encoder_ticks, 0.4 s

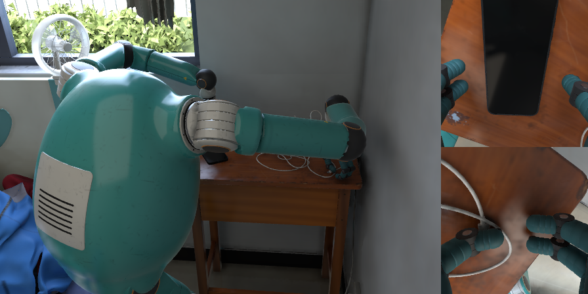R joints 72 60 -54 79 -108 88 -28, 550 -339 750, -5 -10 -99, -49 -87 11, 20, tips 0 -18 128, 12 18 131, -12 18 131. L joints 97 51 -83 105 -97 76 42, 461 100 790, 0 0 -100, 83 -56 0, 97, tips 0 58 146, 12 -57 147, -12 -56 147. Torso joints 421. Base. Camera -654 -791 1585, 69 53 -50, 58 -81 -5
2866,2731,1436,2946,821,3049,1730,20,0,-18,128,12,18,131,-12,18,131,3153,2631,1100,3248,940,2915,2526,97,0,58,146,12,-57,147,-12,-56,147,421,0,0,2048

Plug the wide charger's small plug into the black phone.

2875,2706,1433,2943,817,3067,1805,22,0,-20,130,12,18,130,-12,19,130,3153,2631,1100,3247,940,2915,2526,97,0,58,145,12,-57,146,-12,-57,147,421,0,0,2048
